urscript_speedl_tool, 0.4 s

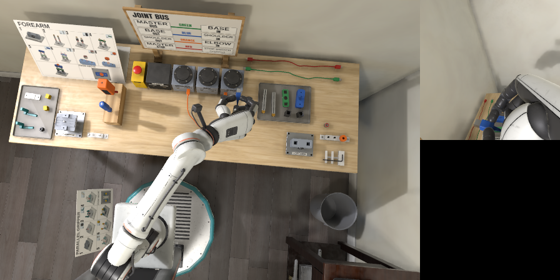R 98 973 285, 10 62 77, 99 -3 -10, 1, tips 24 49 154, 26 81 157, 9 63 90, -15 60 80, -31 59 72. Base. Camera 2205, 0 99 14, 100 0 0

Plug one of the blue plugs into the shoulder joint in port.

speedl(in_tool([0.000, -0.001, -0.001, 0.00, 0.00, 0.00]), a=5)
rq_move(255)
set_thumb([0.000, 0.000, 0.000])
set_index([0.000, 0.000, 0.000])
set_middle([0.000, 0.002, -0.002])
set_ring([0.000, 0.000, 0.000])
set_little([0.000, 0.000, 0.000])
set_base([0.000, 0.000, 0.000])
